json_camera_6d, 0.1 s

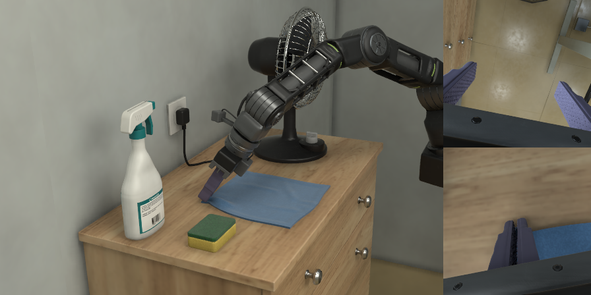R -36 107 1357, -48 73 49, 38 -33 86, 5. L 537 52 1101, 3 94 34, 88 13 -45, 110. Camera 584, -3 -94 -34
{"right": {"position": [-0.036, 0.107, 1.357], "rotation": [-0.790, -0.601, 0.118, 0.379, -0.329, 0.865], "gripper": 0.005}, "left": {"position": [0.537, 0.052, 1.101], "rotation": [0.468, -0.319, 0.824, 0.883, 0.132, -0.450], "gripper": 0.110}}

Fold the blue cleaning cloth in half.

{"right": {"position": [-0.026, 0.089, 1.343], "rotation": [-0.775, -0.622, 0.108, 0.386, -0.331, 0.861], "gripper": 0.000}, "left": {"position": [0.537, 0.052, 1.101], "rotation": [0.468, -0.318, 0.825, 0.883, 0.133, -0.449], "gripper": 0.110}}
